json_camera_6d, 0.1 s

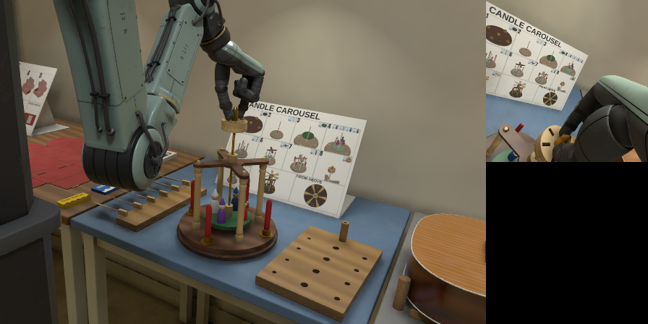R -17 -115 937, -5 94 35, 83 -15 54, 3, tips 20 40 149, 22 70 150, 8 54 76, -14 52 68. Base. Camera 527, 7 -94 -34
{"arm": {"position": [-0.017, -0.115, 0.937], "rotation": [-0.557, -0.313, 0.770, 0.829, -0.155, 0.537], "gripper": 0.003, "thumb": [0.020, 0.040, 0.149], "index": [0.022, 0.070, 0.150], "middle": [0.008, 0.054, 0.076], "ring": [-0.014, 0.052, 0.068]}, "base": [0.000, 0.000, 0.000]}

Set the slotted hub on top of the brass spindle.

{"arm": {"position": [-0.017, -0.110, 0.939], "rotation": [-0.557, -0.314, 0.769, 0.829, -0.156, 0.536], "gripper": 0.001, "thumb": [0.022, 0.050, 0.146], "index": [0.024, 0.060, 0.147], "middle": [0.008, 0.054, 0.076], "ring": [-0.014, 0.052, 0.068]}, "base": [0.000, 0.000, 0.000]}
